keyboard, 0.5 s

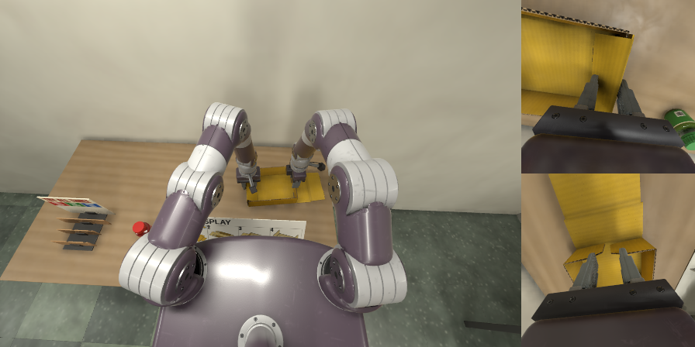R 150 846 460, 1 100 1, 7 1 -100, 40. L -49 863 444, 0 100 0, -100 0 -8, 36. Base. Camera 918, 0 86 51, 100 0 0

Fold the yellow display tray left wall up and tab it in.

L> a2 f3 x1
